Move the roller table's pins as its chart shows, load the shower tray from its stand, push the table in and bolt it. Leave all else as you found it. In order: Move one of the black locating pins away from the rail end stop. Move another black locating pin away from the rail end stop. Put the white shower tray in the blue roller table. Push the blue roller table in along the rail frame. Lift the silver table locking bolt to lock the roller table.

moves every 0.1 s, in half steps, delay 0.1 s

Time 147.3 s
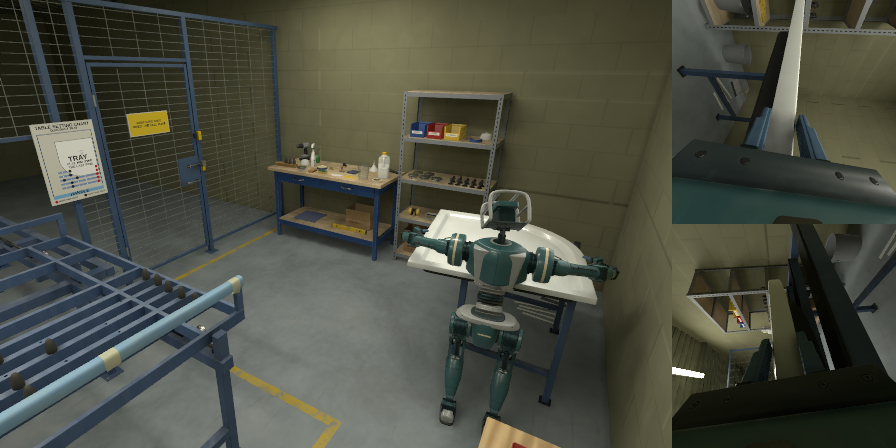C522 R887772794488512598519598490036e839739694 L663773895582513555521403492036e619739794

R498474506504500500500 L502490506502498496500
R498478506 L502494506
R498482506 L502496506
R498484506 L502498506
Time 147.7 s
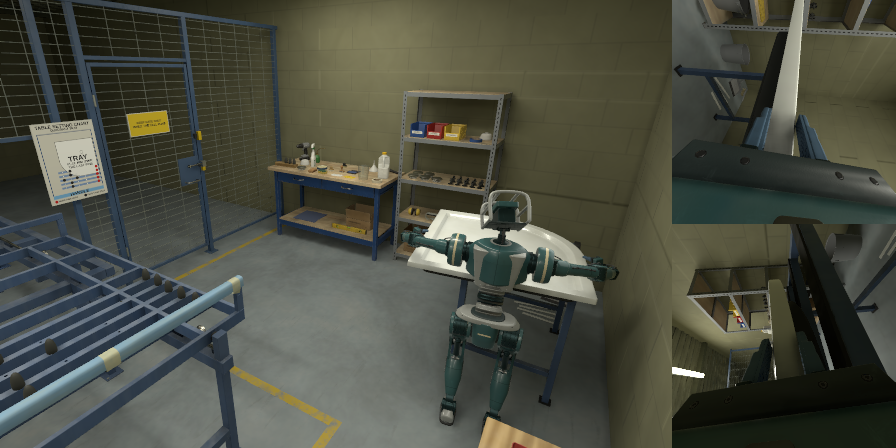C522 R887773794487512598519598491036e839740695 L663773895582512555519402492035e620740794

R498484506502500500500 L502500506
hold
hold
R498482500500500500500 L498502500500500500500
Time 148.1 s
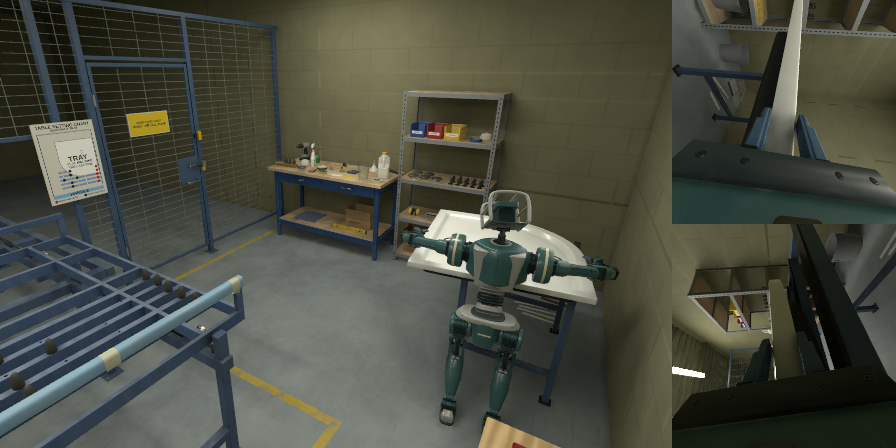C522 R887773794488512599519598491036e839740695 L663773895582511556519402492035e621741795

hold
hold
hold
R498498502500500500540 L498502502500500502540
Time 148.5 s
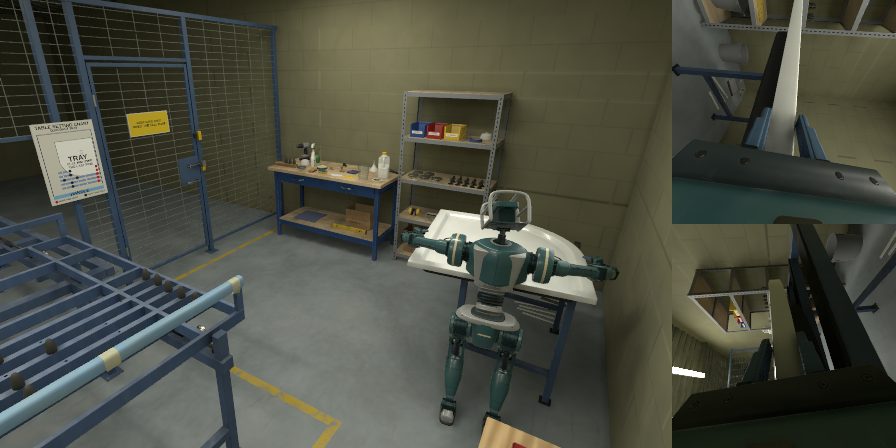C522 R887773794488512599519598491036e839740695 L663773895583511555518402492035e620741795

R498498502500500500540 L498502502500500502540
R498500500498500500540 L500498502500500500540
R500500502498500500533 L500498500
hold
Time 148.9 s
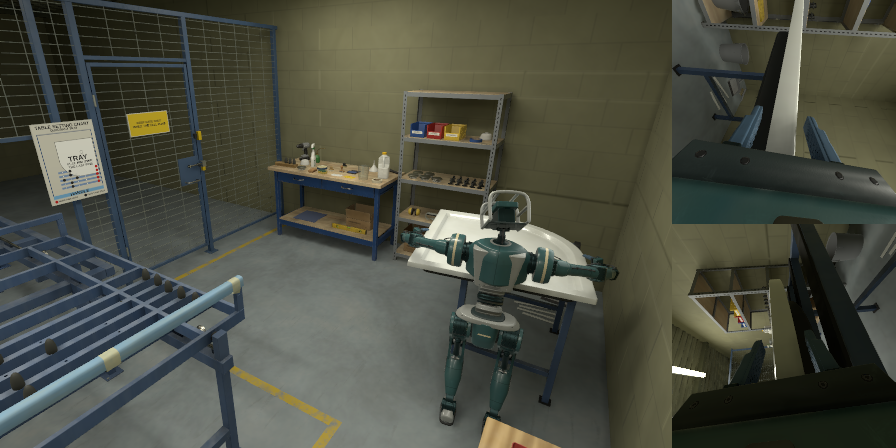C522 R887773794487512599519598491061e839740695 L663774896583511555518402492063e621741795

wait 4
L500498500
hold
hold
R500500500502502500511 L498498502500500500510
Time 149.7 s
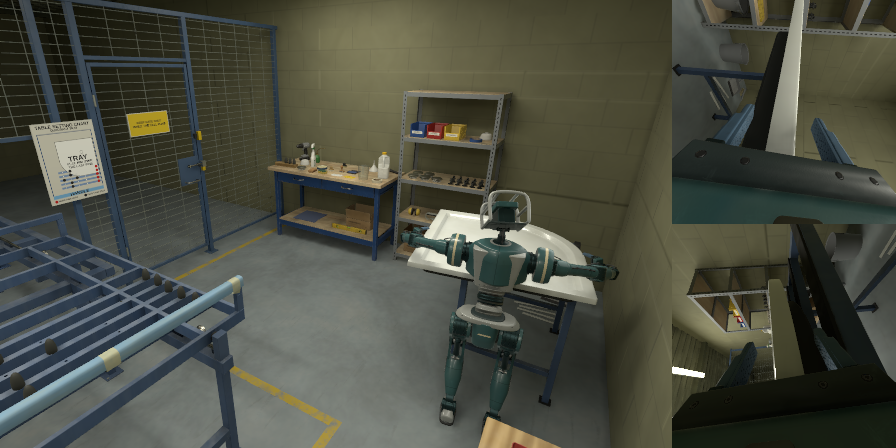C522 R887773794487512598519598491080e838740696 L663774895583511555518402492080e621741795

R500500496502502500530 L494498500502498502530
R502502484 L484498492
R506500468 L470498486500500500500
R512498456 L462498480
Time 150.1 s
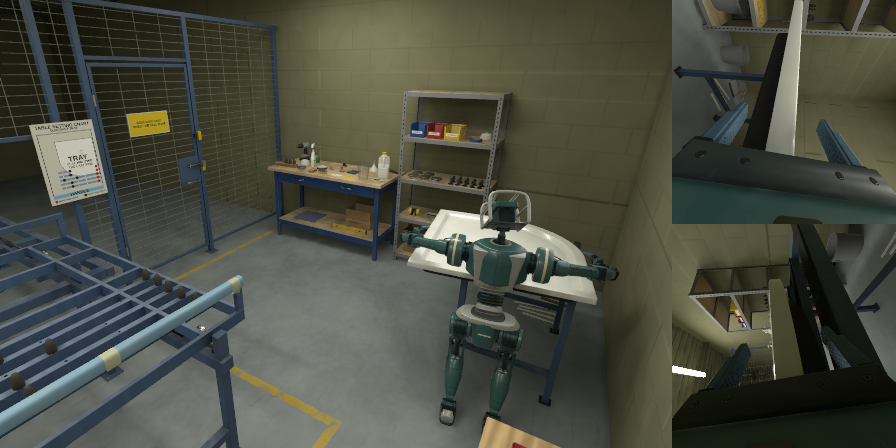C522 R887773793488511599519598491103e839740694 L661773895582511556519402491101e619740794

R514498452 L456498478
R512494452 L456494478
R512486456 L460486480
R508468468 L470468484
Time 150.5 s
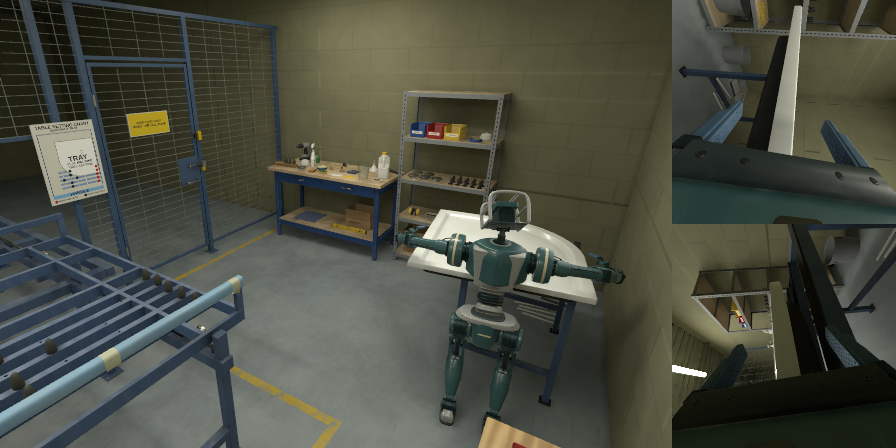C522 R890772783488511599519598491110e840739686 L652773890582511556519402492110e613739790

R504448480 L482448490
R500432490 L492432494
R498426496 L498424498
R498420498 L498420498
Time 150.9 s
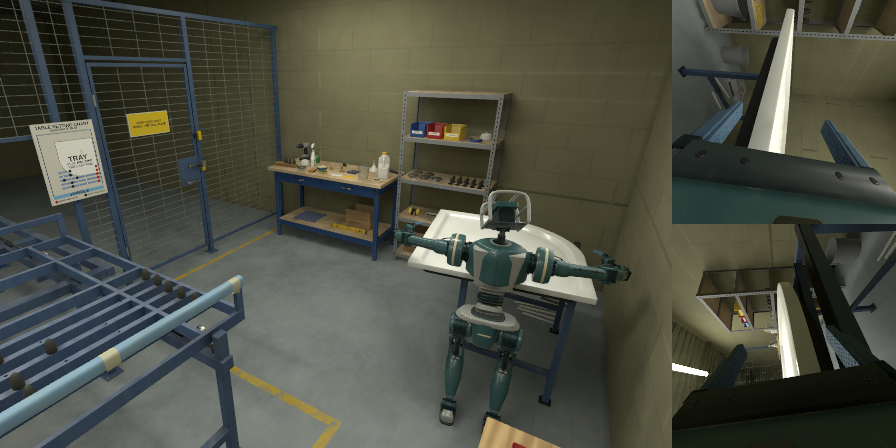C522 R891762778488511599519598491110e841734679 L647763888582511556519402492110e607733785

R500422496 L498420496
R502428494 L494426496
R504438492502500500500 L492434496502500500500
R508456492 L490452496
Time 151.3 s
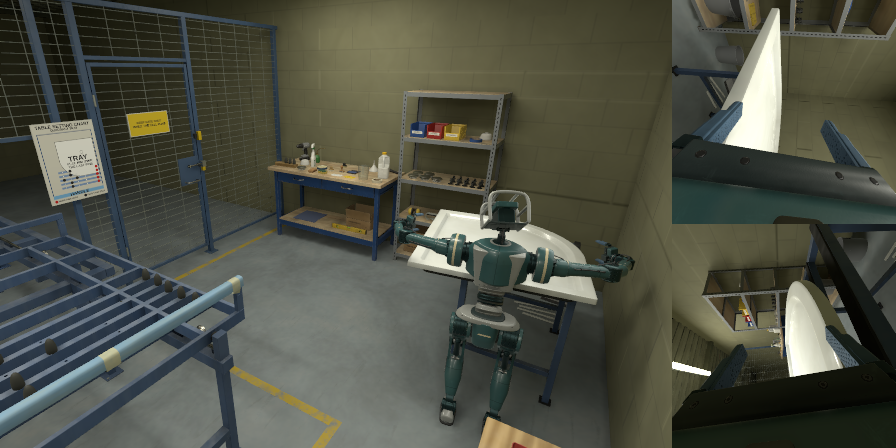C522 R891745777488511599519598491110e841728674 L647746887582511556519402492110e603728782

R506476494 L490472496
R504490496 L494488498
R502498498 L498496500500498500500
L500500500
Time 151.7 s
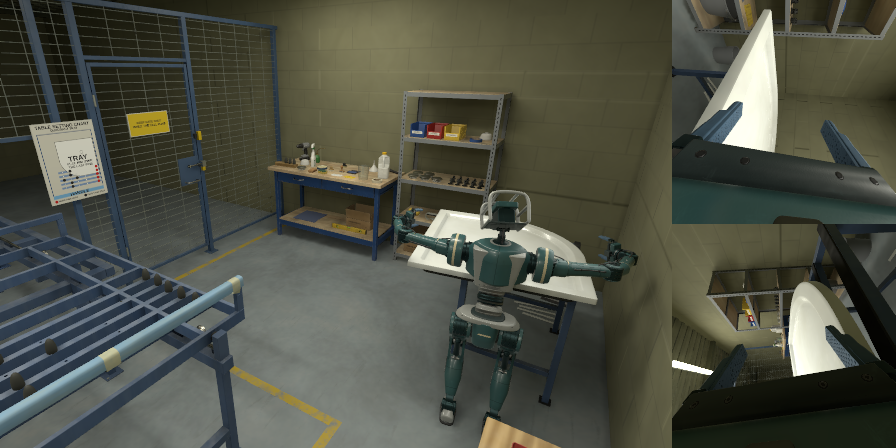C522 R892739776488510599519598492110e841726673 L645739887582511556519402491110e601726781

hold
hold
B499502502
B496506505
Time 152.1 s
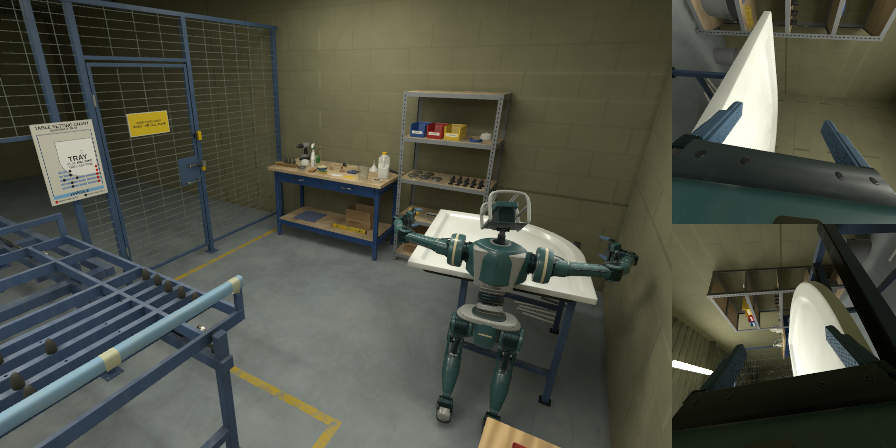C522 R892739775488510599519598492110e841726673 L645739887581511557519402491110e601726780

B493511509
B491515512
B489519515
B487522518
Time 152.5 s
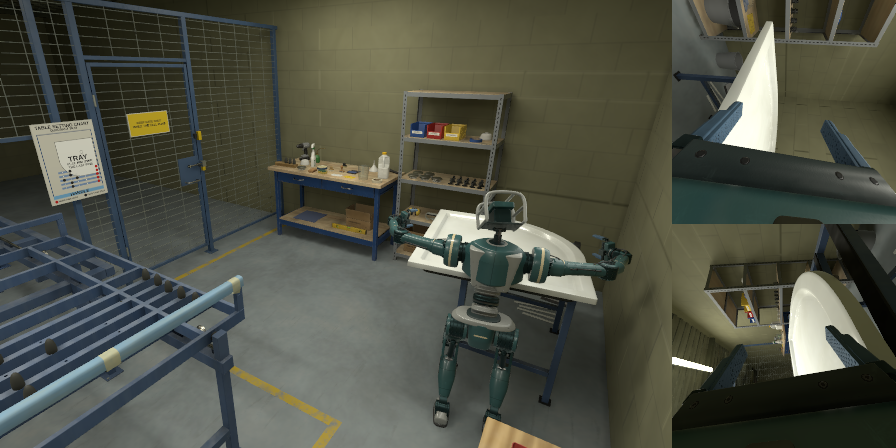C522 R884739780485510598519598493110e836726676 L633739884580511559520402492110e594726777

B484526521
B482529523
B481531525
B480533527
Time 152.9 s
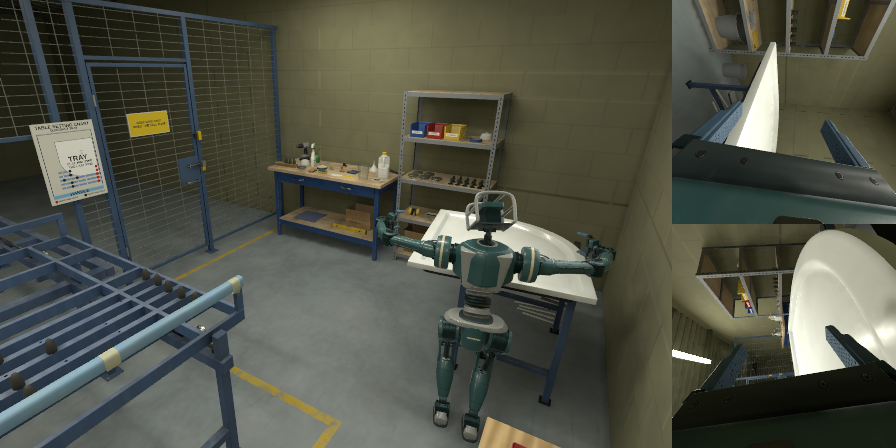C522 R864739790479510597520598494110e825726682 L607739877576511565520402493110e576726768

B478534529
B477536530
B477537531
B477537531
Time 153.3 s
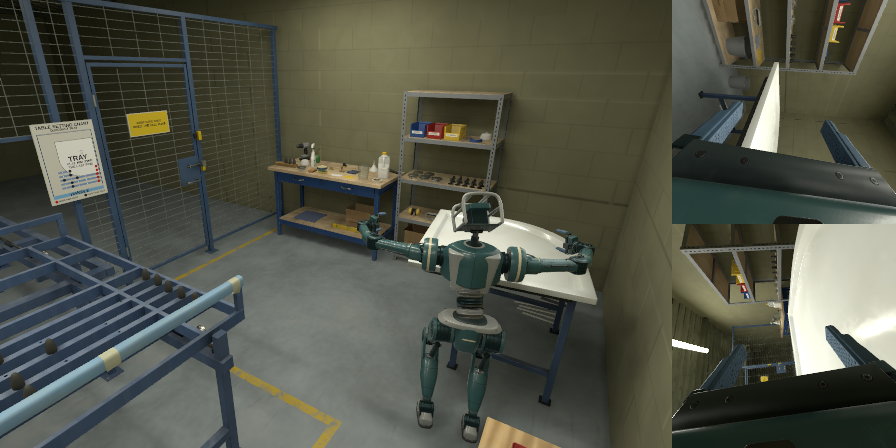C522 R841739799471510595520598495110e808726690 L578739866570511570521402495110e553726754

B477537530
B478536529
B478535529
B479533527
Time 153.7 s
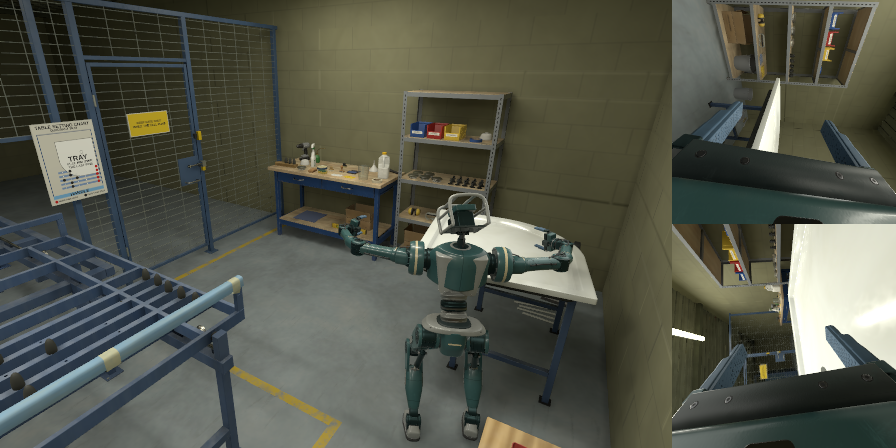C522 R808739810462510592520598497110e789726696 L539739849563511577521402497110e529726737

B481530525
B483528523
B485525521
B487522518
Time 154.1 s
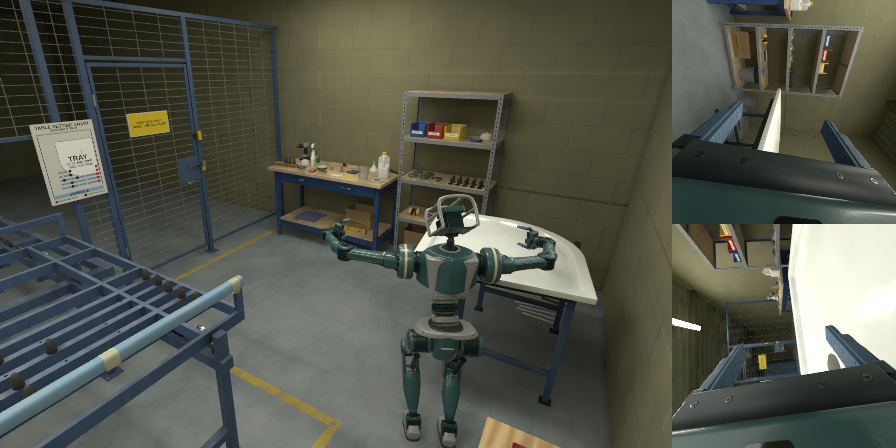C522 R784739815455510589521598499110e772726701 L513739834557511582521402498110e510726720

B489518515
B491514511
B494510508
B497505505
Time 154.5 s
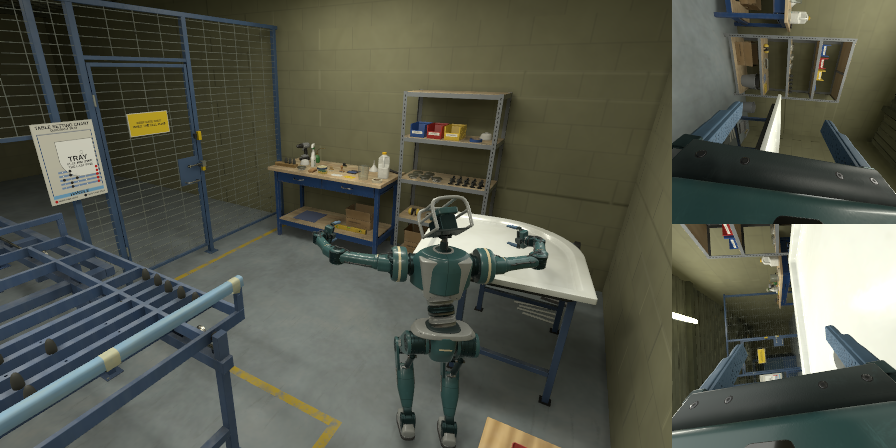C522 R770739817451510587521598500110e763726702 L499739824553511584521402499110e500726710

B500502502
B502502500
B505504500
B508507501
